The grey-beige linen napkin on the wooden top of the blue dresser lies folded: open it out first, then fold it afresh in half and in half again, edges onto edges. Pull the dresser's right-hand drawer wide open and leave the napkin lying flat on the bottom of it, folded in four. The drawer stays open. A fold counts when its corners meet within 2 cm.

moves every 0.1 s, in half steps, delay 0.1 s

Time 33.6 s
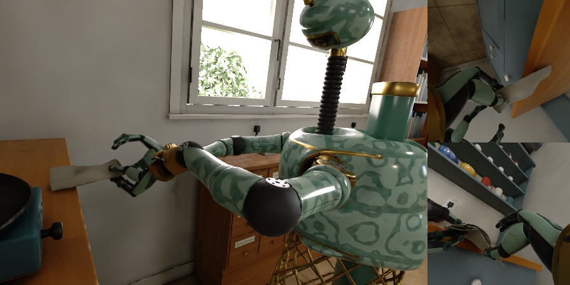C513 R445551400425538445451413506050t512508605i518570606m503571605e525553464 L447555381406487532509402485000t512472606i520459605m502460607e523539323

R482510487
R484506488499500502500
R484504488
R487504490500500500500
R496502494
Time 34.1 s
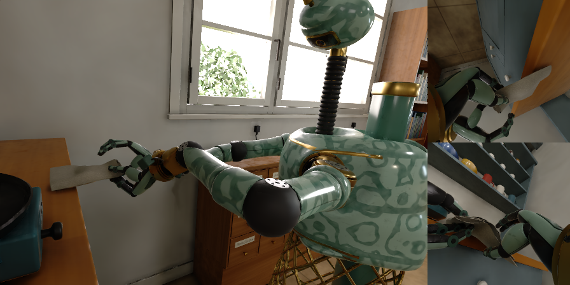C513 R438554395425537445452413507050t512508605i518570606m503571605e525555452 L447555381406487532509402485000t512472606i520459605m502460607e523539323

R504500500
hold
hold
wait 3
Rt500504500i500497500m500495500
hold
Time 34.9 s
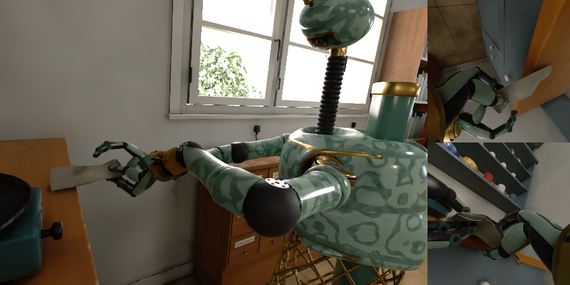C513 R436555394425537445452413507050t512508605i518570606m503571605e525555448 L447555381406487532509402485000t512472606i520459605m502460607e523539323

Rt500504500i500496500m500495500
Rt500504500i500495500m500495500
Rt500504500i500494500m500495500
Rt500504500i500494500m500495500
Rt500504500i500493500m500495500
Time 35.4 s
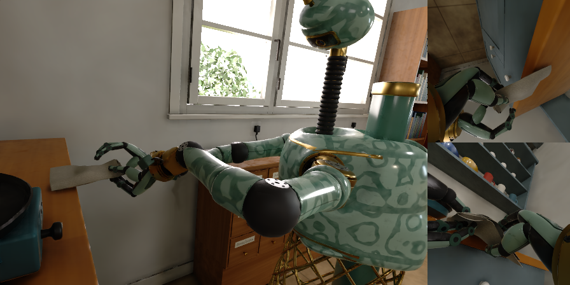C513 R436555394425537445452413507037t512514605i518564606m504563605e525555448 L447555381406487532509402485000t512472606i520459605m502460607e523539323

Rt500505500i500493500m500495500
Rt500505500i500493500m500495500
Rt500505500i500493500m500495500
Rt500505500i500493500m500495500
Rt500506500i500493500m500495500
